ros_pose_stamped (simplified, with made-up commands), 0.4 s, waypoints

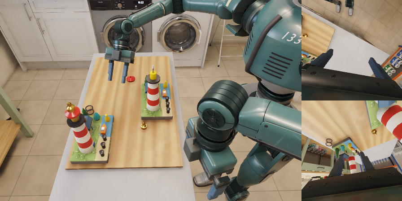R 545 -261 1032, 32 52 -79, -84 54 1, 49. L 420 240 1149, 0 0 -100, 0 100 0, 110. Base. Camera 582 422 1595, -18 -67 -72, -96 27 -1
right_pose: {position: {x: 0.5447, y: -0.2607, z: 1.0318}, orientation: {x: -0.452, y: 0.831, z: 0.161, w: 0.280}}
right_gripper: {position: 0.0490}
left_pose: {position: {x: 0.4202, y: 0.2402, z: 1.1490}, orientation: {x: -0.001, y: 1.000, z: 0.000, w: 0.001}}
left_gripper: {position: 0.1100}
base: {forward: 0.0000, left: 0.0000, turn_left: 0.000}

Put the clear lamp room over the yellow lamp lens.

right_pose: {position: {x: 0.6700, y: -0.2780, z: 0.9188}, orientation: {x: -0.276, y: 0.905, z: 0.101, w: 0.307}}
left_pose: {position: {x: 0.4203, y: 0.2402, z: 1.1488}, orientation: {x: -0.001, y: 1.000, z: 0.000, w: 0.000}}
base: {forward: -0.0001, left: -0.0001, turn_left: 0.000}
